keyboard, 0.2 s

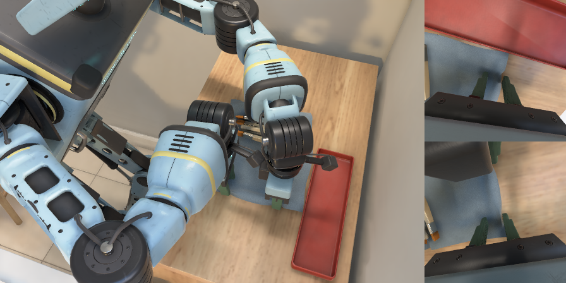R 27 748 459, 17 99 -3, -28 2 -96, 32. L 137 751 426, 4 100 1, -29 2 -96, 32. Base. Camera 771, -1 79 61, 100 1 0

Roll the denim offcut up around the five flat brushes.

R> r6 w1 L> r5 w1 z4
